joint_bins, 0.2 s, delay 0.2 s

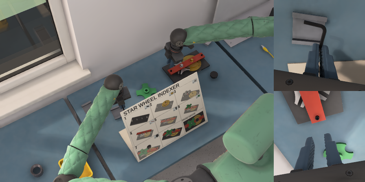R joints 91 47 -101 106 -93 72 154, 771 -183 124, 6 12 -99, -100 7 -6, 20. L joints 52 41 -58 110 -108 99 49, 707 152 75, -6 -13 -99, -17 -98 14, 5. Torso joints 731. Base. Camera -133 554 1647, 47 -27 -84, -52 -85 -1

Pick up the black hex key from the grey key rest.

127 126 135 134 130 112 92 57 128 126 139 123 151 125 116 0 128 128 128 128
